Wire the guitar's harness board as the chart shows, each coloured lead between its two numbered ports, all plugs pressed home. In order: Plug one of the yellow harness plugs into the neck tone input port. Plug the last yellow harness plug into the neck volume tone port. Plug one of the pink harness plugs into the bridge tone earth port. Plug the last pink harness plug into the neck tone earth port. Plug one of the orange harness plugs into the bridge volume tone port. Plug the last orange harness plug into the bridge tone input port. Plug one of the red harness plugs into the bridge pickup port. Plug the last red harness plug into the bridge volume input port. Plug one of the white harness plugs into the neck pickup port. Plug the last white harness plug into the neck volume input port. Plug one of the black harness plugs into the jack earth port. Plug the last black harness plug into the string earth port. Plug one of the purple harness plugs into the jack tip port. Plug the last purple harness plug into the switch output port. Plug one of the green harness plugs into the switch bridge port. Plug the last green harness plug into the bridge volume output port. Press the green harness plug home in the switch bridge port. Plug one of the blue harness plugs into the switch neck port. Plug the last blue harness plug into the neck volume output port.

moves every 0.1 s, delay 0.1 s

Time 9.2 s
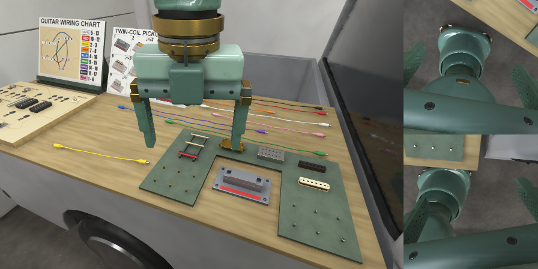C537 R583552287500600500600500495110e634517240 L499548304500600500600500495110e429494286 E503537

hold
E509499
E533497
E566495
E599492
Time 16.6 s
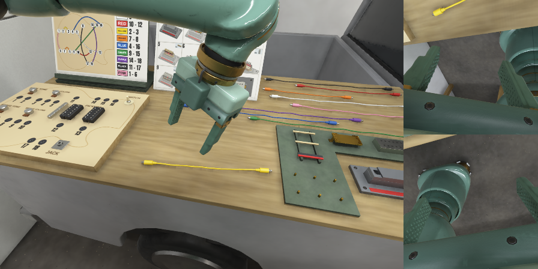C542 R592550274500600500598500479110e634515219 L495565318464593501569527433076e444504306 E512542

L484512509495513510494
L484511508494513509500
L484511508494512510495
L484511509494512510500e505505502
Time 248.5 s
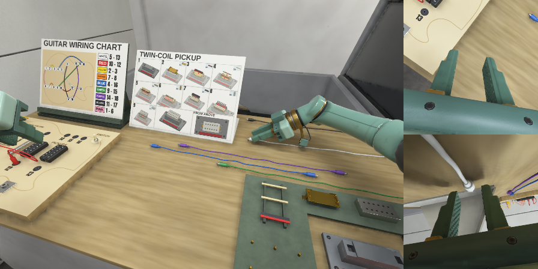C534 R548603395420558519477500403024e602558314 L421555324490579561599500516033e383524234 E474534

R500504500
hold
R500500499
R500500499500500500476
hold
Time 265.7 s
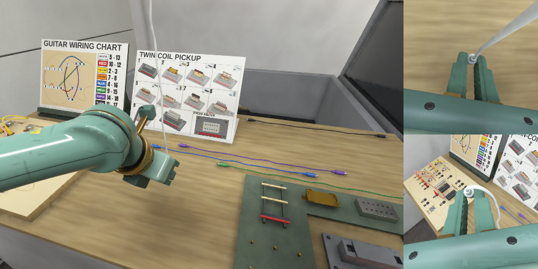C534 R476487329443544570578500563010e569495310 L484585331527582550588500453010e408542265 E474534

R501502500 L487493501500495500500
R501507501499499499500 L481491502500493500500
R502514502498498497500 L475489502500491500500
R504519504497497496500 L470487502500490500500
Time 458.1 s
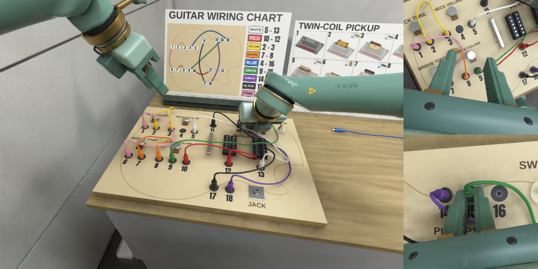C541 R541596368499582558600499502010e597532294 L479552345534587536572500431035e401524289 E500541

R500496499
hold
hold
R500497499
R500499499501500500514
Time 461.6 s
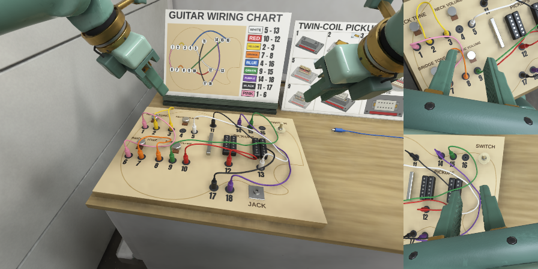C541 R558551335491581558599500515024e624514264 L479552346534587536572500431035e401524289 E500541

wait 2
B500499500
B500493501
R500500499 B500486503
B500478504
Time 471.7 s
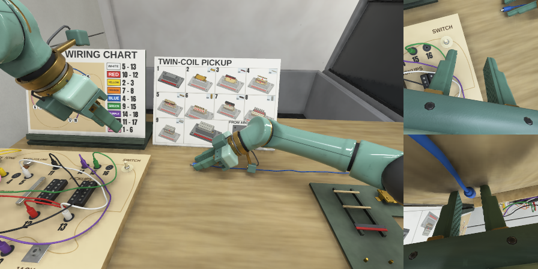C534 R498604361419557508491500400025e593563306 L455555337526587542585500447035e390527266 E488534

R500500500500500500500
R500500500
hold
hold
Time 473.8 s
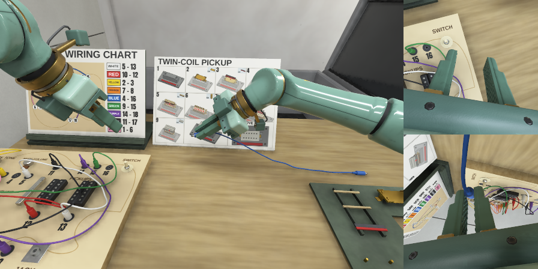C534 R500575360425565512519538409010e596545307 L455555337526587542585500447035e390527266 E488534

R502472497515491494500
R502473497514492494500e500479498
R501472497514492494500
R501473497514492493500
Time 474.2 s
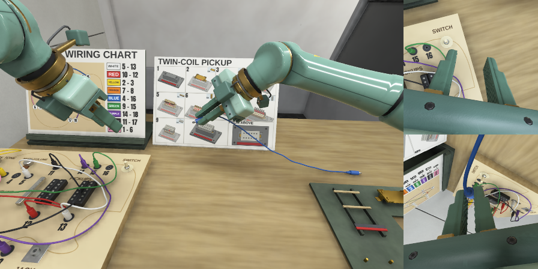C534 R501563359429569517534554423010e597537306 L455555337526587542585500447035e390527266 E488534

R501473496515492493500
R501472495515492493500
R501472495514493493500
R500472495514493493500
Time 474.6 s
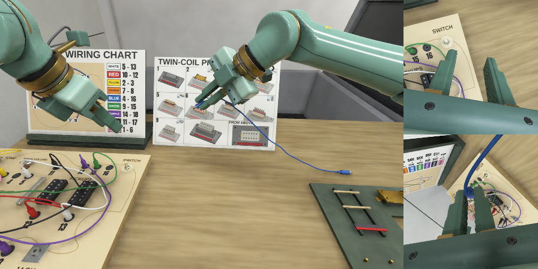C534 R501551357434571524548565442010e596529305 L455555337526587542585500447035e390527266 E488534

R499473495515493493500
R499473494515493492500
R500472494514493492500
R499471493514493492500
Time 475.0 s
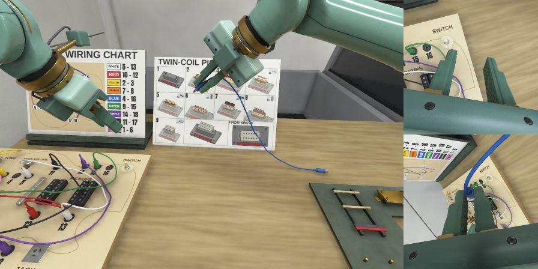C534 R501540355439572533561569462010e595521303 L455555337526587542585500447035e390527266 E488534

R498472493514493492500
R498472493515494491500
R499472493515495491500
R499471493515495491500
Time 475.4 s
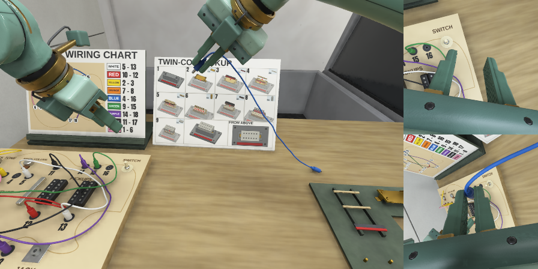C534 R500528353444571543573567484010e593513301 L455555337526587542585500447035e390527266 E488534

R499470493514495491500
R499470493514495491500
R498470492515496491500
R498471491515496491500
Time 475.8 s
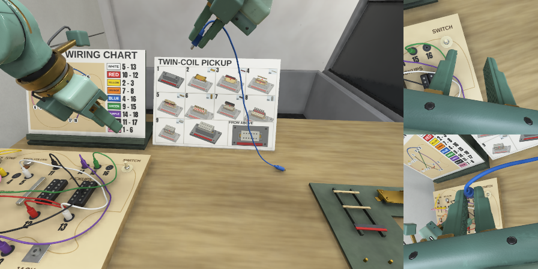C534 R500515350450568554582557504010e591504297 L455555337526587542585500447035e390527266 E488534

R498472490514496491500
R498472489514496490500
R498473488514497490500
R498474487514497490500
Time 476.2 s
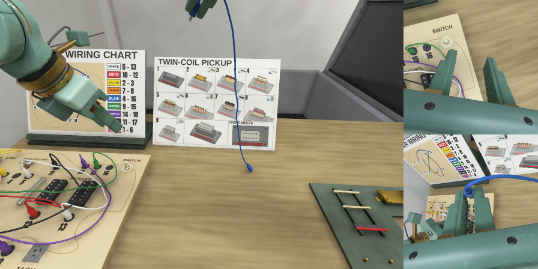C534 R499503346456561565588543520010e588496292 L455555337526587542585500447035e390527266 E488534

R498476486514497490500
R498478486513497490500
R498480487511497491500
R498483487509498492500
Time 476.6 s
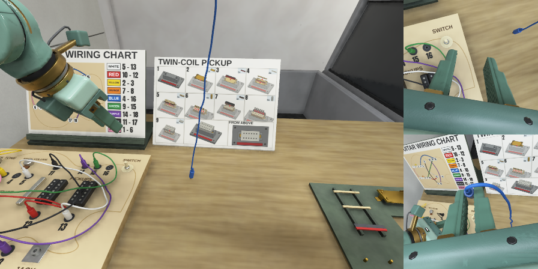C534 R498493341461553575592524531010e586489286 L455555337526587542585500447035e390527266 E488534

R498486488509498493500e496493494
R498488489508498493500
R499491490506499494500e496498498
R499492491505499496500
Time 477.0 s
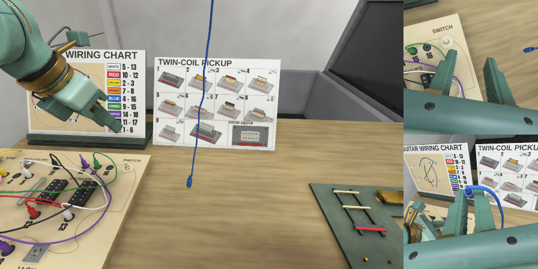C534 R497487336464547581593509536010e584486282 L455555337526587542585500447035e390527266 E488534

R499494493504499497500
R499495494503499497500e498499499
R500497496502499498500
R500498498501500499500
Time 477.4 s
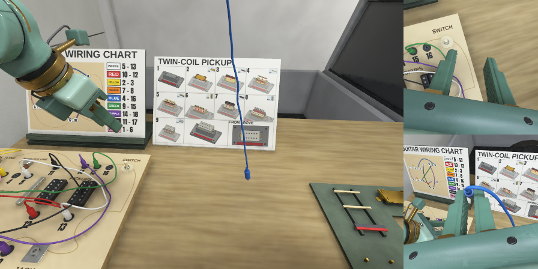C534 R497483332466544583593501538010e583485282 L455555337526587542585500447035e390527266 E488534

R500499499
hold
hold
hold
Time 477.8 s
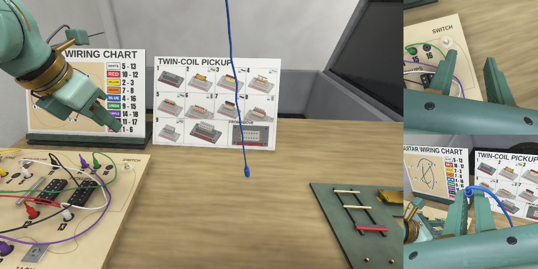C534 R497483332466544583593500538010e583484281 L455555337526587542585500447035e390526266 E488534

hold
hold
hold
hold
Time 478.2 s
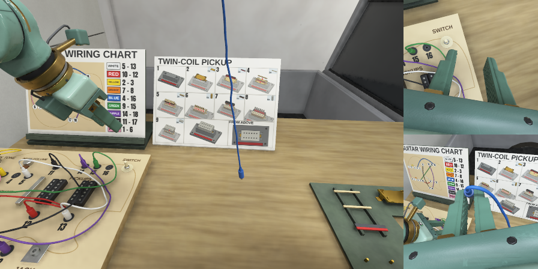C534 R497483332466544583593500538010e583484281 L455555337526587542585500447035e390526266 E488534

hold
hold
hold
hold
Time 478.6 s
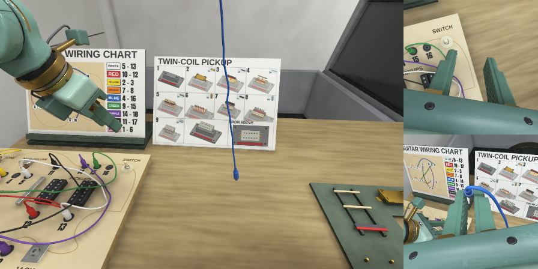C534 R497483332466544583593500538010e583484281 L455555337526587542585500447035e390526266 E488534

hold
hold
hold
hold
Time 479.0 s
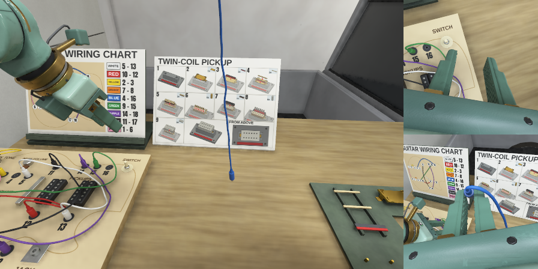C534 R497483332466544583593500538010e583484281 L455555337526587542585500447035e390526266 E488534

hold
hold
hold
hold
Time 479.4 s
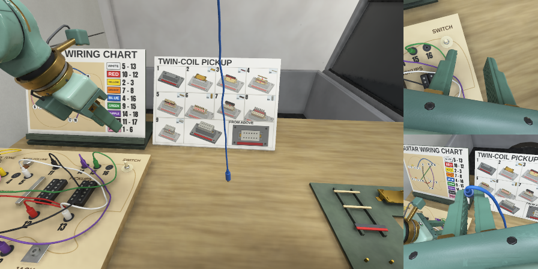C534 R497483332466544583593500538010e583484281 L455555337526587542585500447035e390526266 E488534

hold
hold
hold
hold
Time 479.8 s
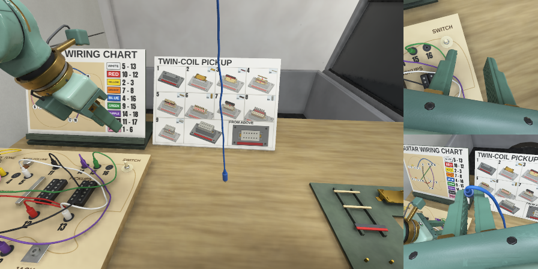C534 R497483332466544583593500538010e583484281 L455555337526587542585500447035e390526266 E488534

hold
hold
hold
hold
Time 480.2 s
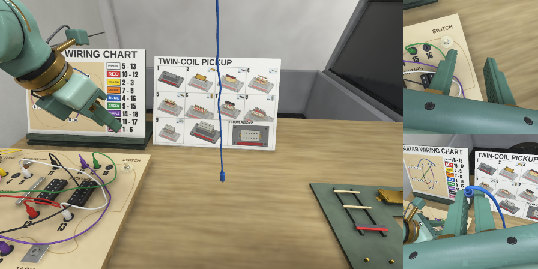C534 R497483332466544583593500538010e583484281 L455555337526587542585500447035e390526266 E488534

hold
hold
hold
hold
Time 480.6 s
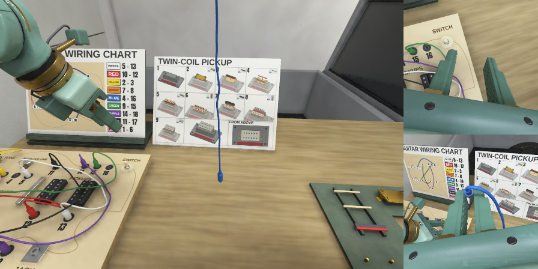C534 R497483332466544583593500538010e583484281 L455555337526587542585500447035e390526266 E488534

hold
hold
hold
hold
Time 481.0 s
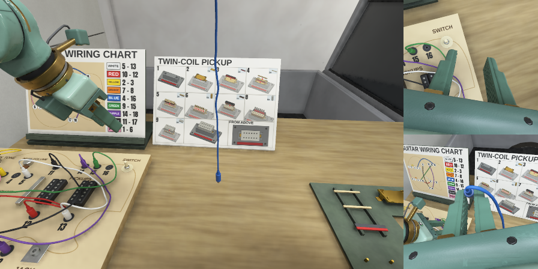C534 R497483332466544583593500538010e583484281 L455555337526587542585500447035e390526266 E488534

hold
hold
hold
hold
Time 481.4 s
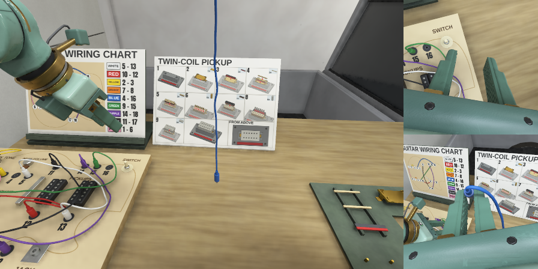C534 R497483332466544583593500538010e583484281 L455555337526587542585500447035e390526266 E488534

hold
hold
hold
hold
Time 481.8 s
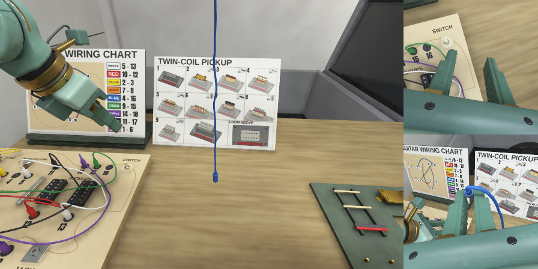C534 R497483332466544583593500538010e583484281 L455555337526587542585500447035e390526266 E488534

hold
hold
hold
hold
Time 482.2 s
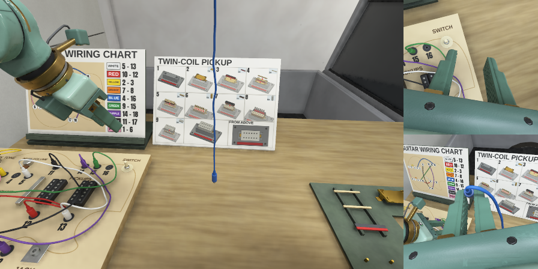C534 R497483332466544583593500538010e583484281 L455555337526587542585500447035e390526266 E488534

hold
hold
hold
hold
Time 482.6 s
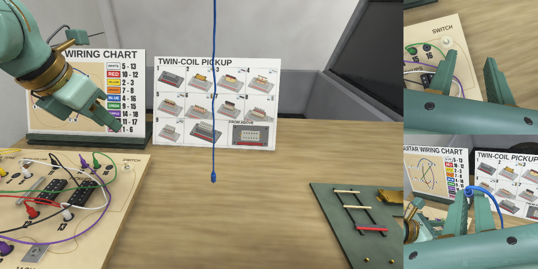C534 R497483332466544583593500538010e583484281 L455555337526587542585500447035e390526266 E488534

hold
hold
hold
hold
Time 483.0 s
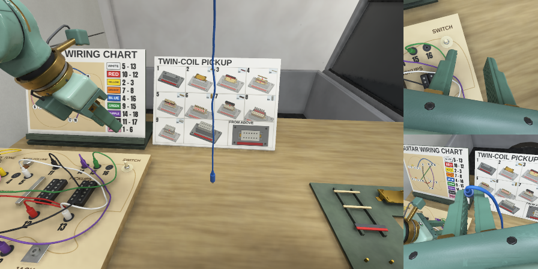C534 R497483332466544583593500538010e583484281 L455555337526587542585500447035e390526266 E488534

hold
L503502498
L507504496500501500500
L513508492501503499500
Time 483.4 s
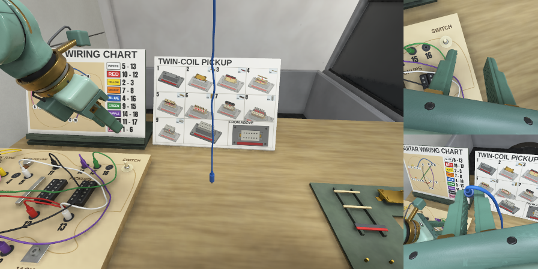C534 R497483332466544583593500538010e583484281 L456556337526587542585500447035e390527266 E488534

L518512490501504499505
L523517487501504499500
L528520485501505499500
L530522483502506499500
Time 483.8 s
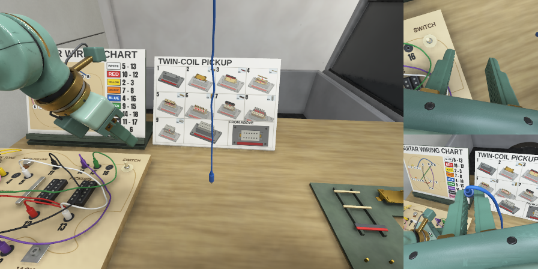C534 R497483332466544583593500538010e583484281 L465562332530586542582500442040e391529267 E488534

L532523482502506498500
L532523482501506498500
L532523482501506498500
L532523483502506498500
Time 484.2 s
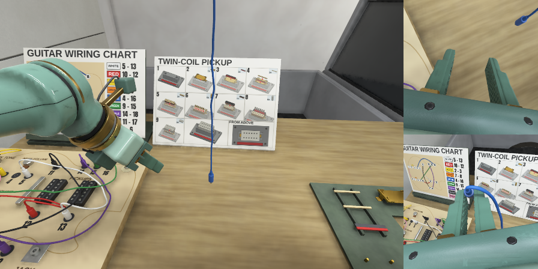C534 R497483332466544583593500538010e583484281 L478572325535584541576500435040e394534271 E488534

L532522485502506499504
L530520489501505499500
L528518495501504499497
L524515499501503499500
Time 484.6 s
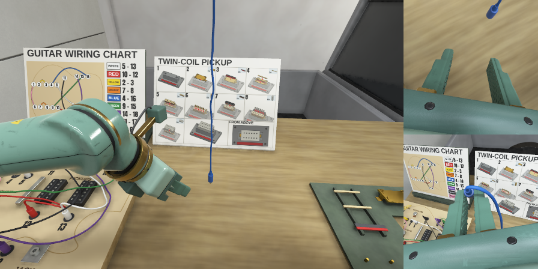C534 R497483332466544583593500538010e583484281 L492581319540583540571500429044e400540276 E488534

L519511502
L514507504500501499500
L509503504
L504501502
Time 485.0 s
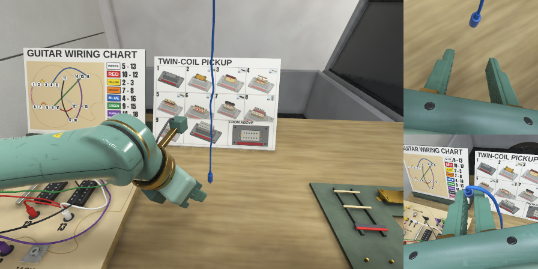C534 R497483332466544583593500538010e583484281 L499586321541582539569500428041e406543280 E488534

hold
hold
hold
L500499501499499501500
L501499501498498501500
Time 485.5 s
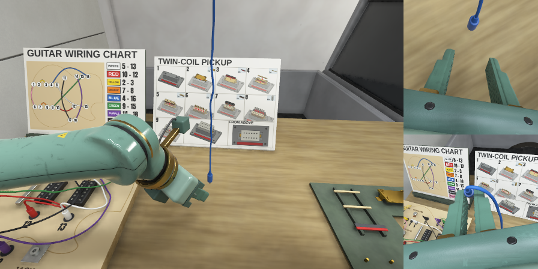C534 R497483332466544583593500538010e583484281 L500586321542582539569500428041e407544281 E488534

L502500501495496502500
L501500502493494503503
L502500503491492504500
L503501504489491505494
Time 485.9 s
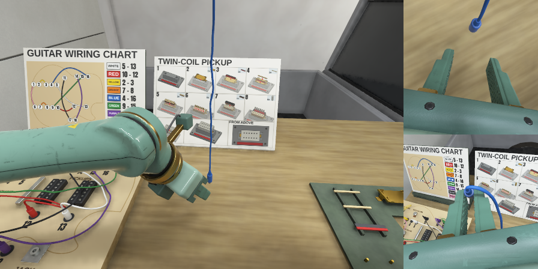C534 R497483332466544583593500538010e583484281 L500586322537586536573497432044e410541282 E488534

L504501505488490506500
L504500505488490506500
L504500504488490506500
L503499503487489506497
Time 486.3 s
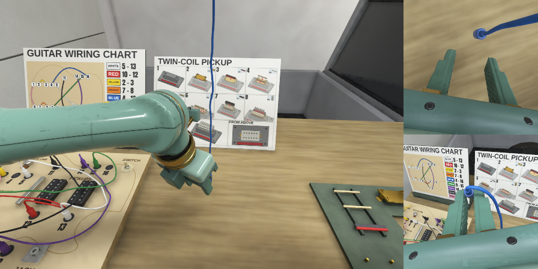C534 R497483332466544583593500538010e583484281 L502587324525594525583492444038e420535285 E488534

L503499503487489506500
L504499504488490505500
L504500504488490505500
L504499504488490506497
